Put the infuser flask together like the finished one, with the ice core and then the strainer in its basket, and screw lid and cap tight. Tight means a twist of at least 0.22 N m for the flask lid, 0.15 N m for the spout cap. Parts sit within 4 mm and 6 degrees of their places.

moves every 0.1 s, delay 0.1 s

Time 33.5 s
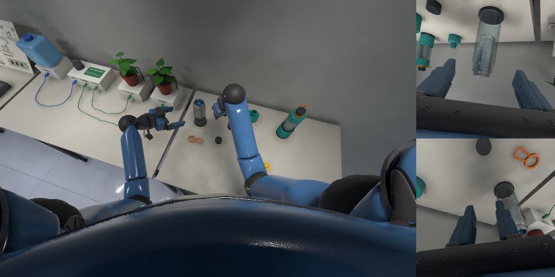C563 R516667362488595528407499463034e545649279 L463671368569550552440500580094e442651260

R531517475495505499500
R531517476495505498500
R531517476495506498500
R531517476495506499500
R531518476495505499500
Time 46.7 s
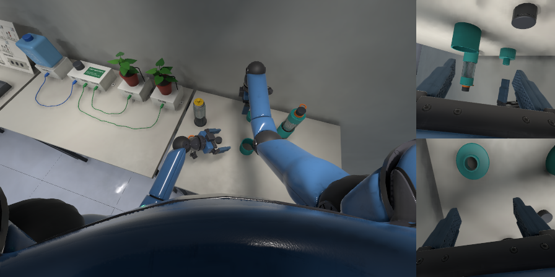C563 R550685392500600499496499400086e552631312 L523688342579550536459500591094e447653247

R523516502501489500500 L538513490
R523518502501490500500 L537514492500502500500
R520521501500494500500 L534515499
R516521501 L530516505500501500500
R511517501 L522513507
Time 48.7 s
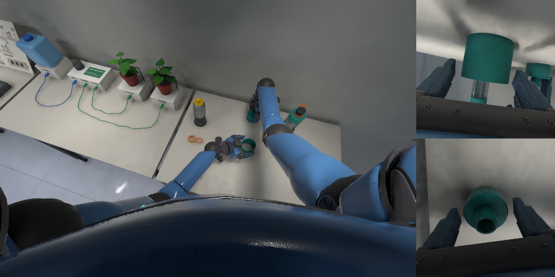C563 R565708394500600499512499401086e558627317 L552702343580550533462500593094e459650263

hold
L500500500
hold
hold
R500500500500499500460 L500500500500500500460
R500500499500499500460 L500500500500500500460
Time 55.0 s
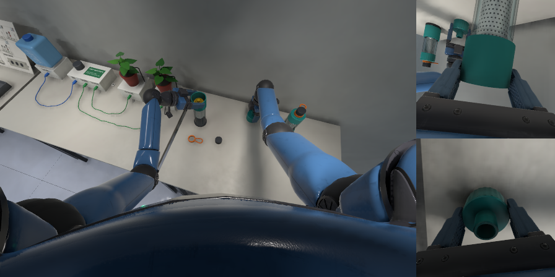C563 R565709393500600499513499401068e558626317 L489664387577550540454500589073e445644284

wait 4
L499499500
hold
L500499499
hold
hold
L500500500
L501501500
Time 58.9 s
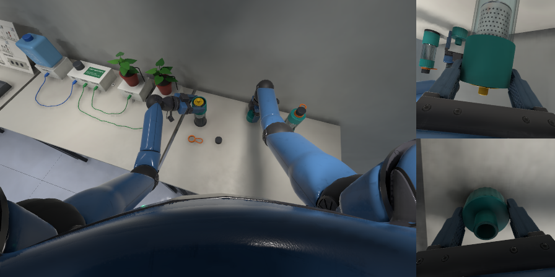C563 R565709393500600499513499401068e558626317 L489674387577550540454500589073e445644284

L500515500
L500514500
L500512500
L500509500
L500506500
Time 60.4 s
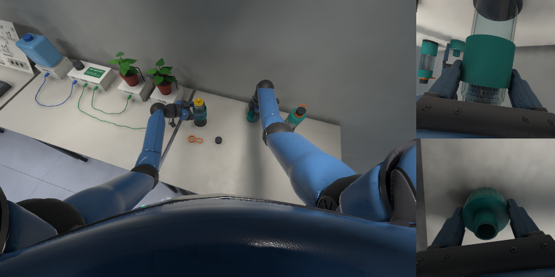C563 R565709393500600499513499401068e558626317 L489687387577550540454500589073e445643285

L500514500
L500514500
L500514500
L500514499
L500514499
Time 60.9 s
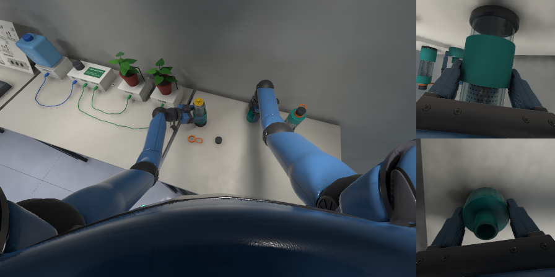C563 R565709393500600499513499401068e558626317 L489695387577550540454500589073e445642288

L499513500
L499509500
L500505500
L500503499
hold
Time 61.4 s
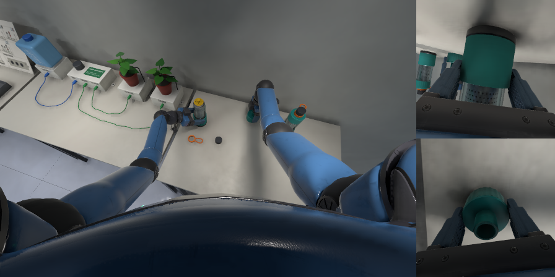C563 R565709393500600499513499401068e558626317 L489700387577550540454500589073e445641290

hold
L500503499500500500514
hold
hold
hold
hold
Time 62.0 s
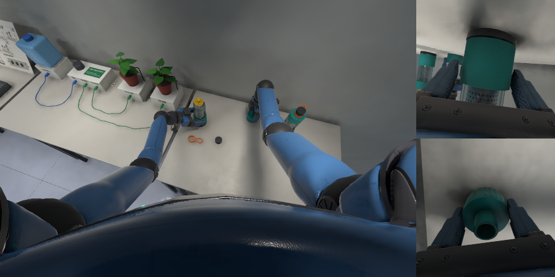C563 R565709394500600499513499401068e558626318 L488701387577550540454500589087e445641290

hold
hold
hold
L500499500
L501497500501500498500
L501494500502500496500
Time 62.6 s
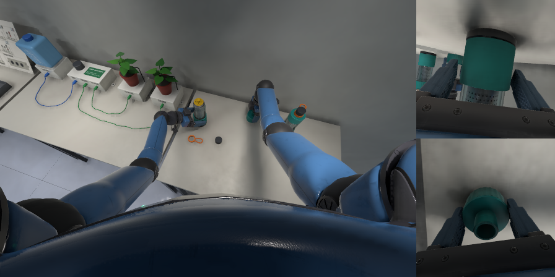C563 R565709394500600499513499401068e558626318 L489700387577549540454500589087e445641290

L501490500504500492500
L501486500506500488500
L501484500507500486500
L500484501507500487500
L500488501505500490500
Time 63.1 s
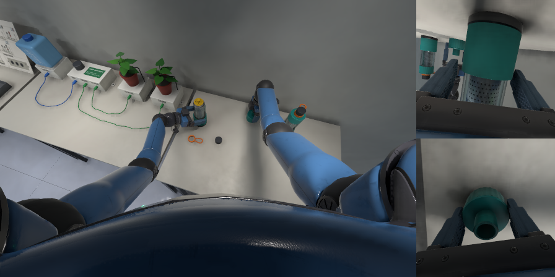C563 R565709393500600499513499401068e558626318 L489694387585530544454500589087e443640291

L500492500503500493500
L500495500
hold
hold
hold
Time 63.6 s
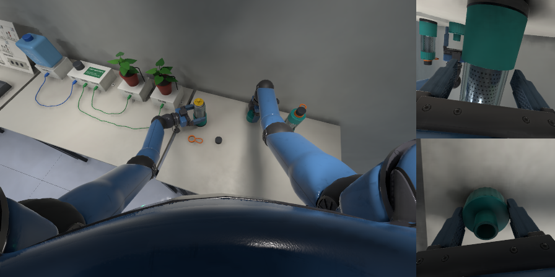C563 R565709393500600499513499401068e558626317 L489691387587521545454500589087e442640291

hold
hold
L501501499
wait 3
L500497500500500500460
L500496500500500500460
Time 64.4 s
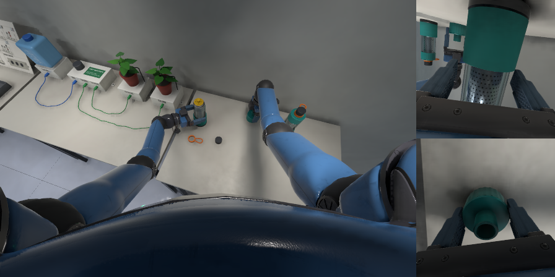C563 R565709393500600499513499401068e558626317 L489691387587521545454500589087e443640291

L500497500500500500460
hold
L500499500500500500460
L500500500500500500490
L500500500500500500490
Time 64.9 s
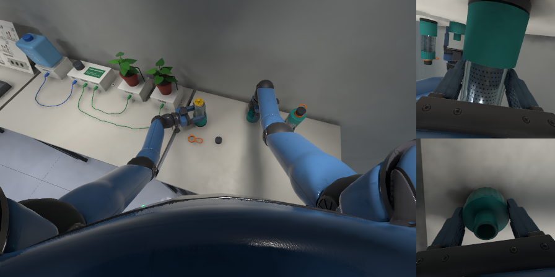C563 R565709393500600499513499401068e558626318 L489690387587521545454500589065e443640291

L500500500500500500490
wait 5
R499493500
R497486500
R494477499
R491470499500499500500
R485469501500494500500
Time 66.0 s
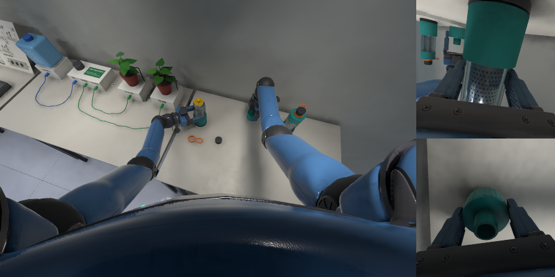C563 R563701393500600500513500401068e557630314 L489690388587521545454500589065e443640291

R480473501500489500500
R478476502500486500500
R476478503499484500500
R475478504499484500500
R475478504500484500500
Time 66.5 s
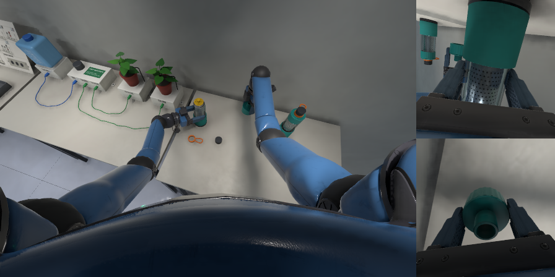C563 R552687394500600500536500407068e552629315 L489690388587521545454500589065e443640291

R475478504500484500500
R475478504500484500500
R475478504500484500500
R475478503500484500500
R475478504500485501500
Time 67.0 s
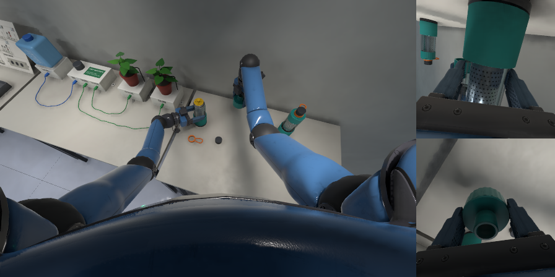C563 R538675396501600500562500422068e545626318 L489690388587521545454500589065e443640291

R475478504500485501500
R475478503500484500500
R475477503500484500500
R476479503500484500500
R475482502500484500500
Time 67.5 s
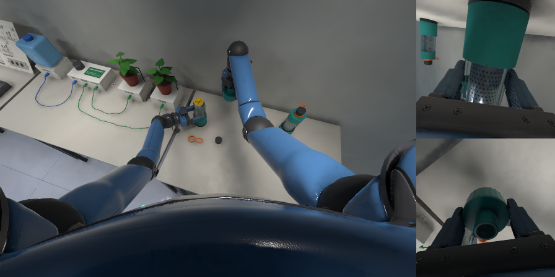C563 R524663398500600500583500444068e539621322 L489690388587521545454500589065e443640291

R475488497500484500500
R476492494500484500500
R476496493500484500500
R476497493500485500500
R476498492500485501500
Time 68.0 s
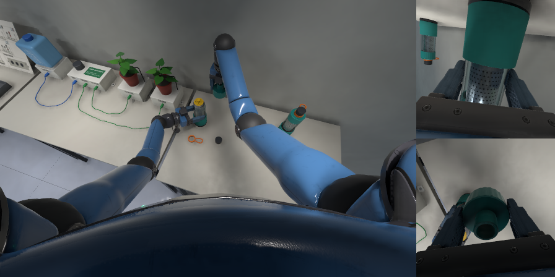C563 R510658396500600501596500472068e532619321 L489690388587521545454500589065e443640291

R476498491500484501500
R475498490499484500500
R472499489500484500500
R469500488500485500500
R468501487500486500500
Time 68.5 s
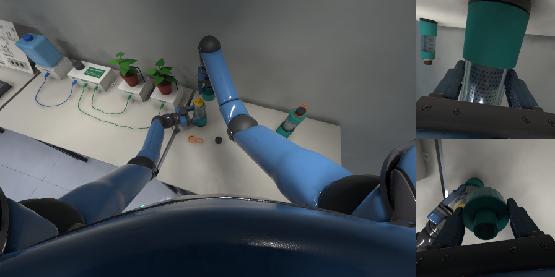C563 R496657390500600500600500501068e525620318 L489690388587521545454500589065e443640291

R475500490500489500500
R485500493500493500500
R493500497
hold
hold
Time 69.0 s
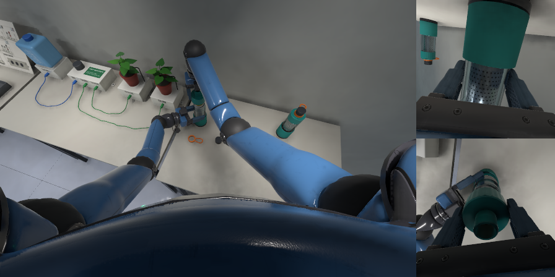C563 R487658386500600500599500516068e521619317 L490690388587521545454500589065e443640291

hold
R501501500
R502502500
R502505500
R502507501
R501508501
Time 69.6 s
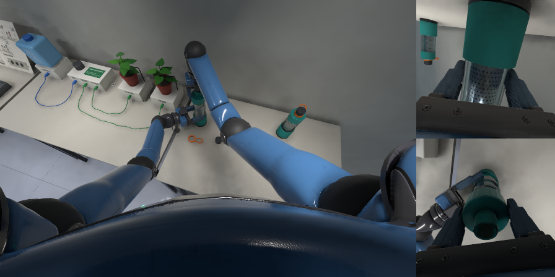C563 R487659386500600500599500516068e522620317 L489690388587521545454500589065e443640291

R501508501
R501508500
R500508500
R500506500
R500503500
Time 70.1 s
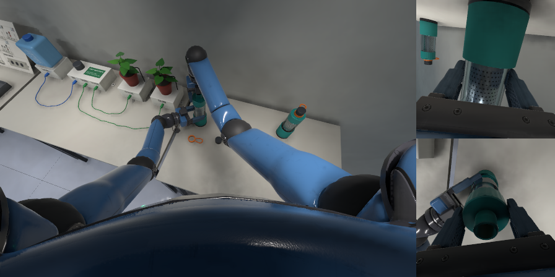C563 R488664387500600500599500516068e522621316 L489690388587521545454500589065e443640291

R500501500
hold
hold
R499500499
R499501499
R499502500
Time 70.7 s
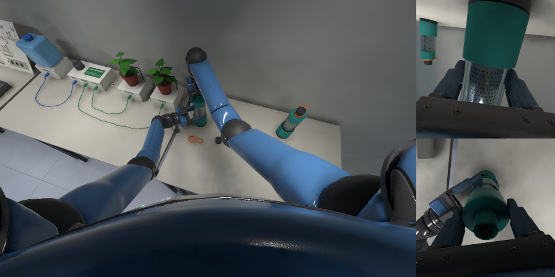C563 R487665387500600500599500516068e522621316 L489690388587521545454500589065e443640291

R499502500
hold
R500500500
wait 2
R500502500
R500503500
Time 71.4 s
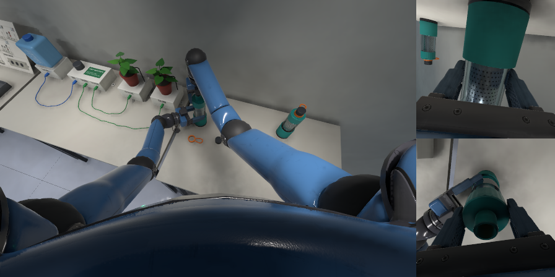C563 R487666387500600500599500516068e522621316 L489690388587521545454500589065e443640291

R500504500
R500503500
R500502500
hold
hold
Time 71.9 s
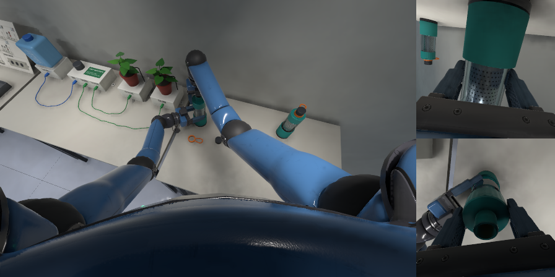C563 R487667387500600500599500516068e522621316 L489690388587521545454500589065e443640291

hold
R500501500
R500502500
R500502500
R500502500
hold
